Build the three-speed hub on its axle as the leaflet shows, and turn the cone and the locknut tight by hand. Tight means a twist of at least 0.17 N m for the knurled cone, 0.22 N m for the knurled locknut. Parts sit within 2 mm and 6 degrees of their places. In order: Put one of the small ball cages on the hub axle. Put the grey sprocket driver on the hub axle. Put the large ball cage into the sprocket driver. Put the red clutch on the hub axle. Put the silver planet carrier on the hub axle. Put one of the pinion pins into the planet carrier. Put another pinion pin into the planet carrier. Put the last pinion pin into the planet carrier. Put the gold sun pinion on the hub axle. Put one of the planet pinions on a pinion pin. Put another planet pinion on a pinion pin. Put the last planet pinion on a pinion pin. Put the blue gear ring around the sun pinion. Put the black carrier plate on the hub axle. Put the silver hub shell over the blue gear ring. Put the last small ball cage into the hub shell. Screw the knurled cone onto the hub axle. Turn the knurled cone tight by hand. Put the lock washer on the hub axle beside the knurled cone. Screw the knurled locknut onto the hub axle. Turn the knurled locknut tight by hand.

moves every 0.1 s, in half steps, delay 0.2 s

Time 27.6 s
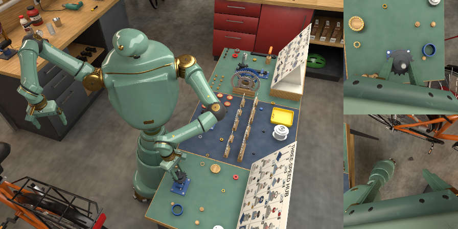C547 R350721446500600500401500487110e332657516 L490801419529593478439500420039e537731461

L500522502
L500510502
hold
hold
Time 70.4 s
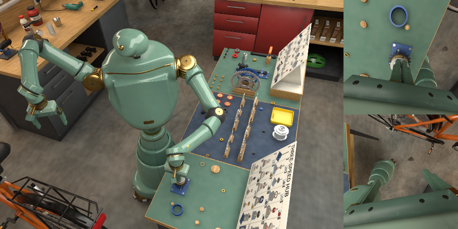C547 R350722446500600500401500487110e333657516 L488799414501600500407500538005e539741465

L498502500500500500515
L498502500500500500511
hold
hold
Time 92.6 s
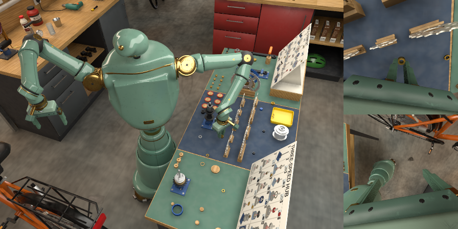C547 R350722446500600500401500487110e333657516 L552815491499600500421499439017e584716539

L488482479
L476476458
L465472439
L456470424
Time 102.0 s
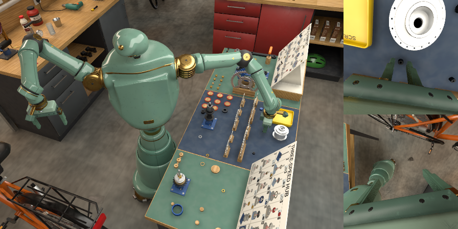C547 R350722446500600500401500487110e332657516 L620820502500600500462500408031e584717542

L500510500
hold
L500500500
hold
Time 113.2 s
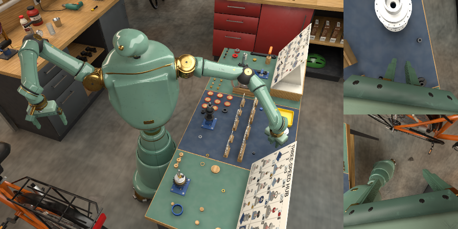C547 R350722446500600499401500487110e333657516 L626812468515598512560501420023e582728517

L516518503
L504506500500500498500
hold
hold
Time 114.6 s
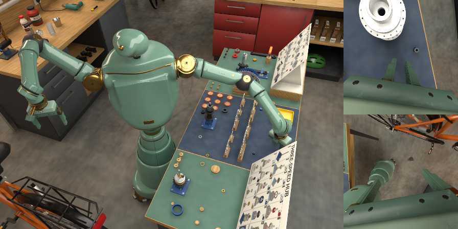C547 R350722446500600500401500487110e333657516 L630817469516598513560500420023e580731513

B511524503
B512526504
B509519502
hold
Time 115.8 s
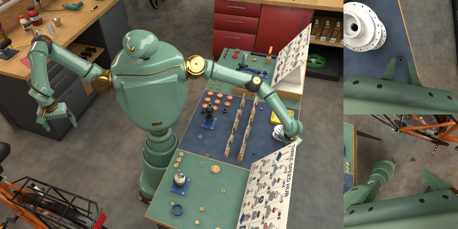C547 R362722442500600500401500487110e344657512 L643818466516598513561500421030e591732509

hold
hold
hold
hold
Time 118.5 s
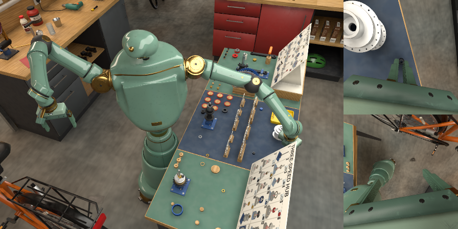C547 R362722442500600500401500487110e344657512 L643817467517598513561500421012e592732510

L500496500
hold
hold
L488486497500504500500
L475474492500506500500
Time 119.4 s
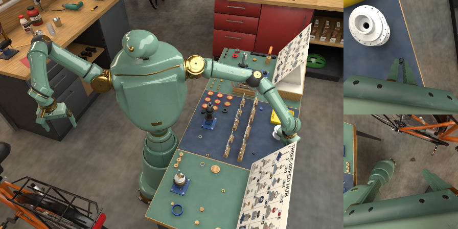C547 R362722442500600500401500487110e344657512 L635808464517598511556500417012e594725518

L410440474500522502500
L412440474502522502500
L412440474502520502500
L412440474500520500500
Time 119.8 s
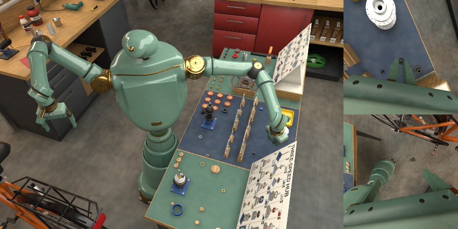C547 R362722442500600500401500487110e344657512 L616795459519598508541499409012e595720523

L410442476502522500500
L410444474502522502500
L406452472502524502500
L400464471502524502500e496496455
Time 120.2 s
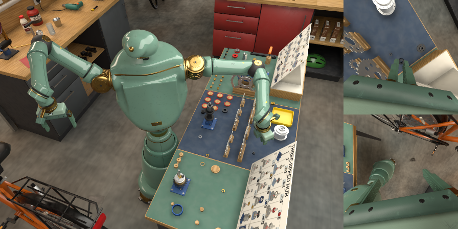C547 R362722442500600500401500487110e344657512 L596782453520598505526499403012e595719521

L396480469500524502500e492504449
L394490469500526500500e489510441
L392500471502526500500
L394502469500526500500
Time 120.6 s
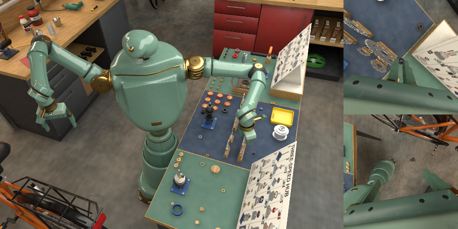C547 R362722442500600500401500487110e344657512 L574776447520598501507500400012e593720510

L392504469500526502500
L394504471500526502500
L396504471500526502500
L396504471500526500500
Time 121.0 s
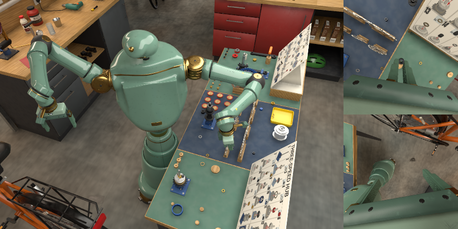C547 R362722442500600500401500487110e344657512 L550776440520598497487500401012e587723493

L394504471500524500500
L394502469500524502500
L394502469500526502500
L396502471498526502500
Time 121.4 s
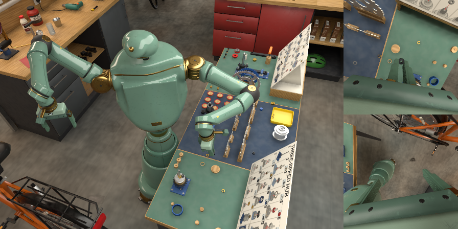C547 R362722442500600500401500487110e344657512 L526777434520598494468501405012e574724475

L396502471498526502500
L398504471500526502500
L410504472500522500500e425516457
L426504478498518500500
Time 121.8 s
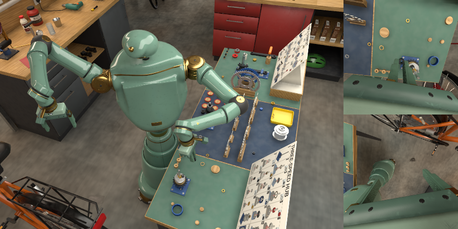C547 R362722442500600500401500487110e344657512 L503778427518598490450501414012e557726461

L449506486498512502500
L473508492498506502500
L490506497500504502500
hold
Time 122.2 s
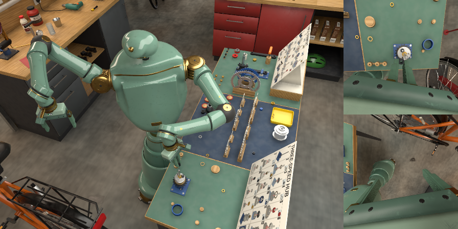C547 R362722442500600500401500487110e344657512 L488780423516598488440500420012e546728456

hold
L500500500
L500504500
L500520500
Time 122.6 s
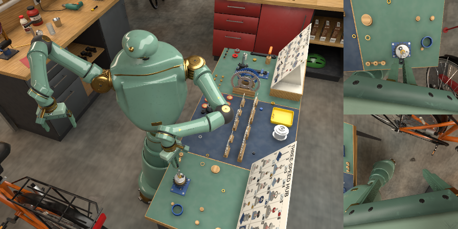C547 R362722442500600500401500487110e344657512 L487780423516598488439500421012e546729456

L500536498
L500544498498500500500
L500542500
L500526502
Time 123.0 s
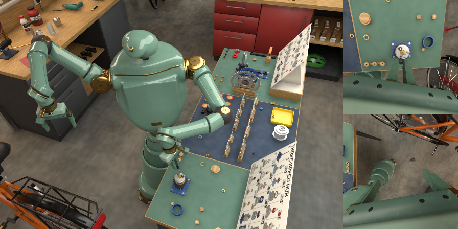C547 R362722442500600500401500487110e344657512 L487786422516598488439500421012e545734457

hold
hold
hold
L498512500
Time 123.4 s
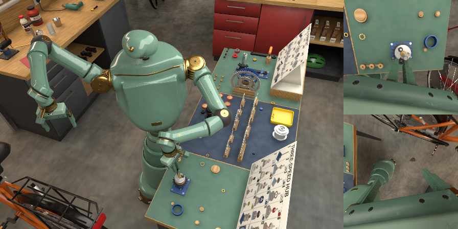C547 R362722442500600500401500487110e344657512 L487791423516598487439500421012e545737458

L498526498
L498526500
L500518502
hold
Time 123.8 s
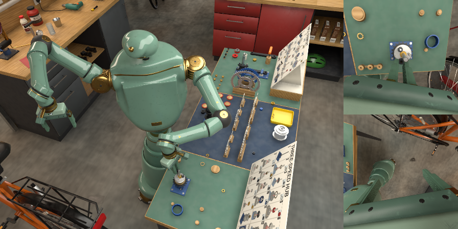C547 R362722442500600500401500487110e344657512 L487795422516598488439500421012e544739459

hold
L500500500
hold
hold
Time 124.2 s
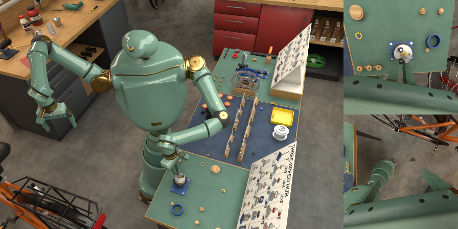C547 R362722442500600500401500487110e344657512 L487796422516598487439500421012e545740459

hold
L500508502
L500518502
L500518500e495518506
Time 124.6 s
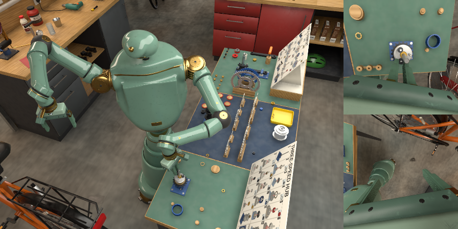C547 R362722442500600500401500487110e344657512 L487797422516598487439500421012e544741459

L500512500e495514506
Le498506502
hold
hold
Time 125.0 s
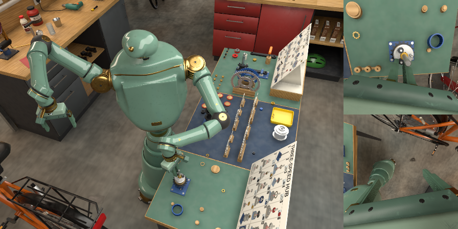C547 R362722442500600500401500487110e344657512 L487800422516598487439500421012e544743460

hold
L502500500500500500514
L502500500500500500511
hold
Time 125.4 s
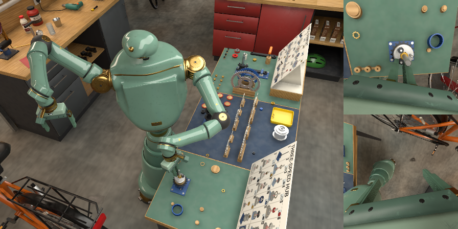C547 R362722442500600500401500487110e344657512 L487800422516598487439500421012e544743460

hold
hold
hold
L500490500
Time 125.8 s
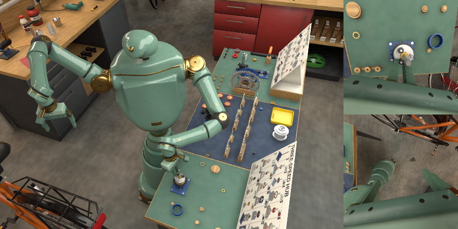C547 R362722442500600500401500487110e344657512 L487800422516598487439500421023e544743460

L500462500
L500436500
L502424502
L510426505502498500507
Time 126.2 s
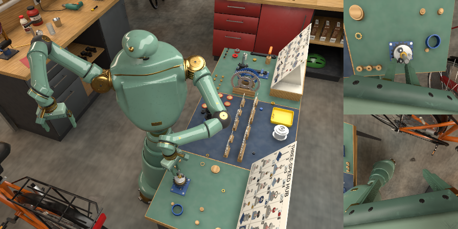C547 R362722442500600500401500487110e344657512 L487792422516598487439499421023e545738458

L527444510
L548462520502496502500
L570480528504494502500
L585490533504494502500e578500547
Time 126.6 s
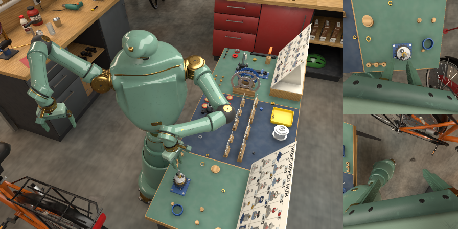C547 R362722442500600500401500487110e344657512 L493779424515598488440499420030e552728459

L595494536504494504500
L601494539504494504500
L603496541504492504500
L603496541506492505500
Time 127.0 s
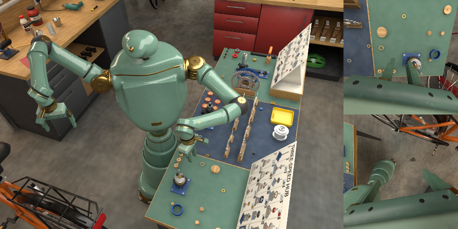C547 R362722442500600500401500487110e344657512 L513777432512599490444499417030e570728472

L605494539506492505500
L605494537504492504500
L603494539504494504500
L601494541504494504500
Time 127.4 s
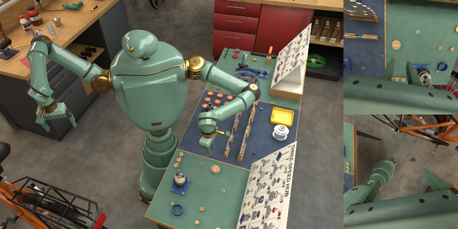C547 R362722442500600500401500487110e344657512 L536776440509599494449499414030e586726492

L599494541504492504500
L601494539504492502500
L601494539504492502500
L599494537504492504500
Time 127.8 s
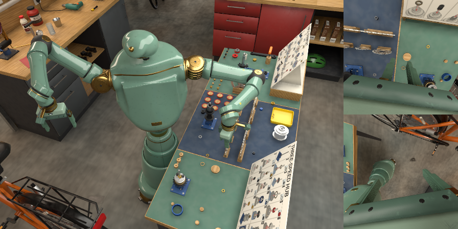C547 R362722442500600500401500487110e344657512 L559775449506600497453500411030e594721513

L597498535502494504500
L588506532502494504500
L574526528502494502500
L564548524502496502500
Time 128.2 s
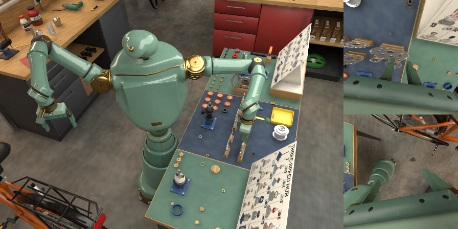C547 R362722442500600500401500487110e344657512 L580775457502600499458500409030e596716528

L553570519502496502500
L543586516
L537596513500498500500
L527600510500498500500
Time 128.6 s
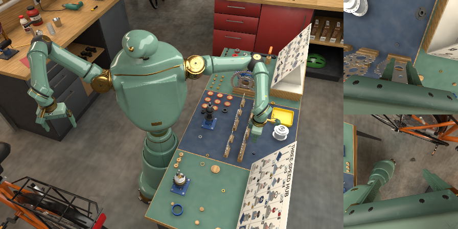C547 R362722442500600500401500487110e344657512 L593790461500600500461500408030e596716531

L514602505
L502592502
L498570500498500500500
L496544500
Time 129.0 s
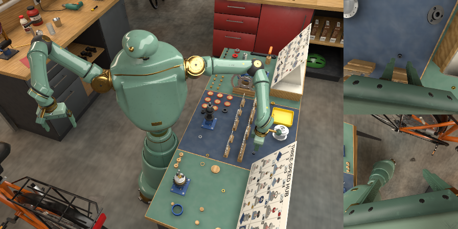C547 R362722442500600500401500487110e344657512 L597812462499600501462501408030e595722526

L496520502
L498504500
hold
hold
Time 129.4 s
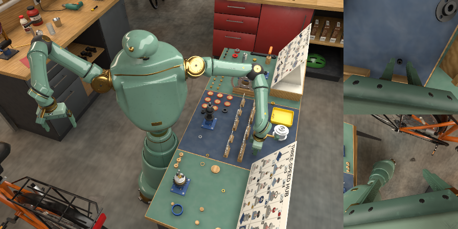C547 R362722442500600500401500487110e344657512 L597818462499600500462500408030e595725524

hold
L500510502
L502522504
L502524504
L500520502
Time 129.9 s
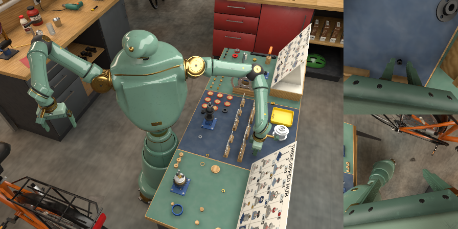C547 R362722442500600500401500487110e344657512 L597820463499600500462500408030e595726524

hold
L500502500
hold
hold
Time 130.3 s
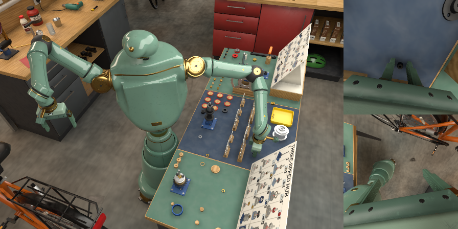C547 R362722442500600500401500487110e344657512 L597823463499600500462500408030e594727523

L500498502500500500478
hold
L500500500
hold
L498496500
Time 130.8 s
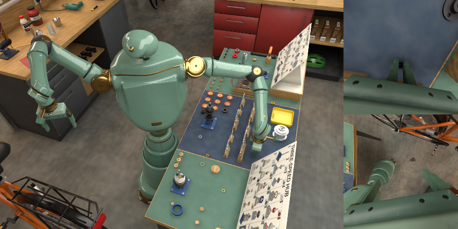C547 R362722442500600500401500487110e344657512 L597823463499600500462500408012e594727523

L498482500500500500495
L500468500
L500466500
L500472502
L500484500
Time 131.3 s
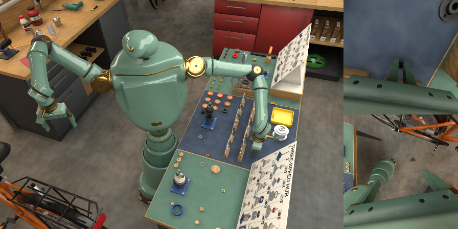C547 R362722442500600500401500487110e344657512 L597818463500600500462500408012e595724525

hold
hold
hold
L500472502
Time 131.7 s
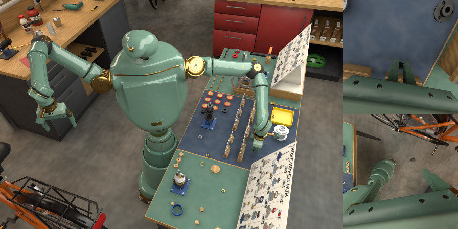C547 R362722442500600500401500487110e344657512 L597815463499600500462500408012e595724525

L500442500
L498418500
L498404500
L492404497502502500500
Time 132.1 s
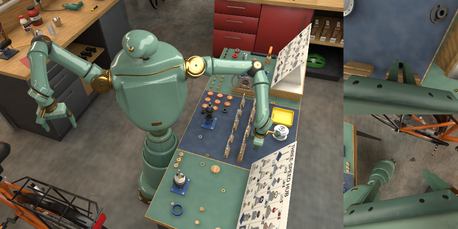C547 R362722442500600500401500487110e344657512 L597807463500600500462500408012e595719529

L483410492502506500500
L467416485502512500500
L452420478500518502500
L440424473500522502500
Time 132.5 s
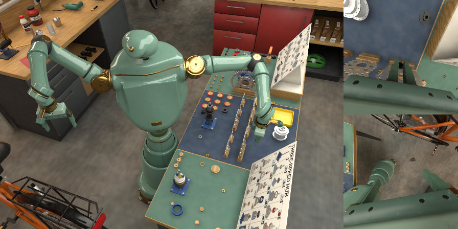C547 R362722442500600500401500487110e344657512 L594786462500600500459500409012e596715532

L433430468502524500500
L421450463502528500500
L411470458502530500500e498514434
L405490456500532502500e492518427
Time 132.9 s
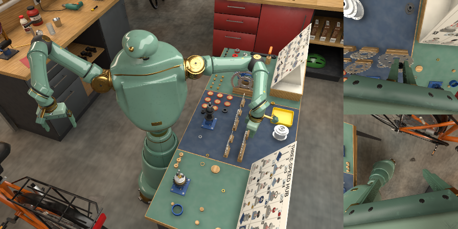C547 R362722442500600500401500487110e344657512 L580770455500600500444500417012e596717525

L403504456500534502500e485524418
L403514458500534500500
L403514456498532500500
L405514458500532502500
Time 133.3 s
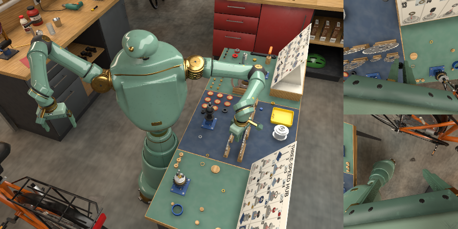C547 R362722442500600500401500487110e344657512 L559769446500600501425500434012e592722507

L405514458500532502500
L407512458498532500500
L407512458498534500500
L405512456500534500500
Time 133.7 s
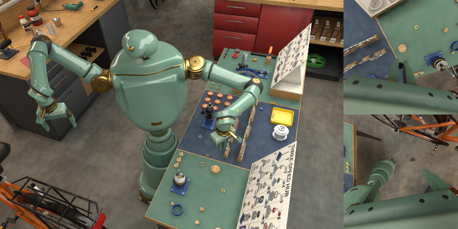C547 R362722442500600500401500487110e344657512 L538772436500600501411500455012e584727488

L407512456500532502500
L407512456498532502500
L407512456498532500500
L407514458498532500500
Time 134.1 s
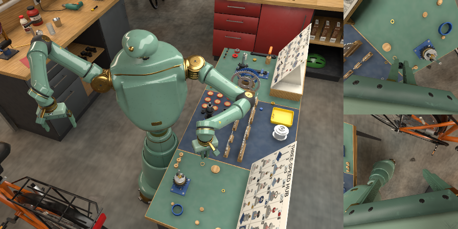C547 R362722442500600500401500487110e344657512 L517775427500600501402500479012e569732471

L411514458498530502500
L423516465498526502500
L438520473498522502500
L460534480498514502500
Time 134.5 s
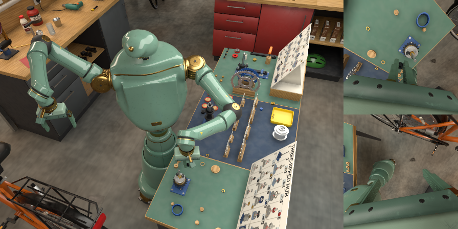C547 R362722442500600500401500487110e344657512 L497778417500600501400500503012e551735460

L479548488500508500500
L492550495
L500542498e493538511
L502524500e499526510
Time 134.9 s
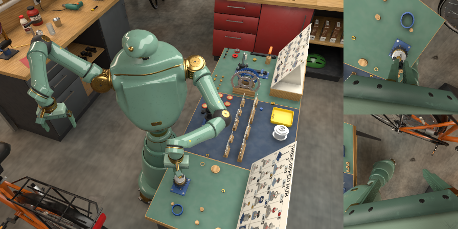C547 R362722442500600500401500487110e344657512 L489787413501600501401500513012e543741459

hold
hold
hold
L502512500
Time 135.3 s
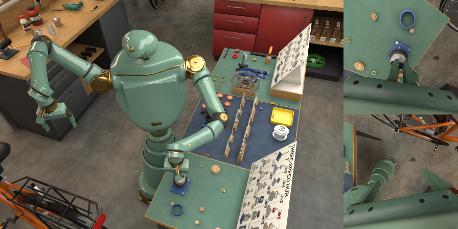C547 R362722442500600500401500487110e344657512 L489791413500600501401500513012e543745460

L502526500
L500526500
L498516500498500502500
L500508502
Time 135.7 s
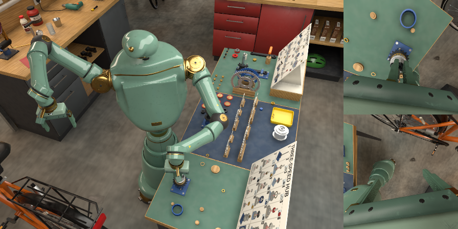C547 R362722442500600500401500487110e344657512 L489795413500600501401500513012e542747461

hold
hold
hold
L500510500
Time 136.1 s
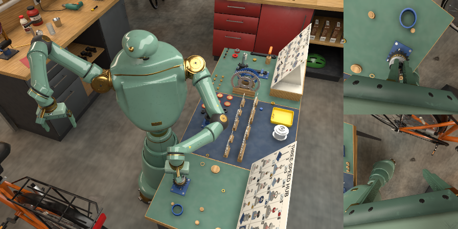C547 R362722442500600500401500487110e344657512 L489797413500600500401500513012e543748462

L500518500
L500518500
L500512500
hold
